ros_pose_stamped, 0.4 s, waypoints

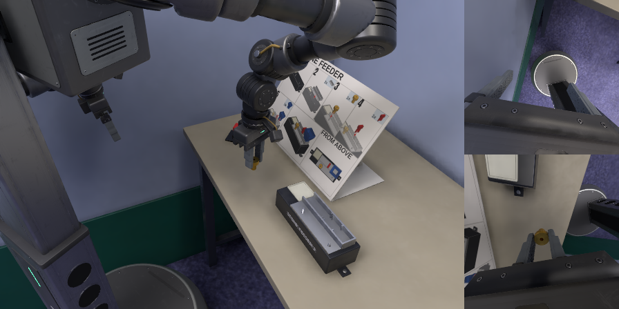R 343 -276 108, 0 0 -100, -99 16 0, 27. L 211 140 126, 18 -8 -98, -43 -90 0, 110. Base. Camera -291 -666 739, 62 46 -64, 59 -81 0
right_pose: {position: {x: 0.3427, y: -0.2756, z: 0.1083}, orientation: {x: -0.649, y: 0.761, z: -0.002, w: 0.000}}
right_gripper: {position: 0.0268}
left_pose: {position: {x: 0.2106, y: 0.1403, z: 0.1259}, orientation: {x: 0.970, y: -0.222, z: 0.096, w: 0.021}}
left_gripper: {position: 0.1100}
base: {forward: 0.0000, left: 0.0000, turn_left: 0.000}

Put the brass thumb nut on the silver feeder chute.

right_pose: {position: {x: 0.3026, y: -0.3909, z: 0.1183}, orientation: {x: -0.706, y: 0.708, z: -0.002, w: 0.001}}
right_gripper: {position: 0.0175}
left_pose: {position: {x: 0.2105, y: 0.1395, z: 0.1253}, orientation: {x: 0.970, y: -0.221, z: 0.096, w: 0.021}}
base: {forward: 0.0001, left: 0.0000, turn_left: 0.001}
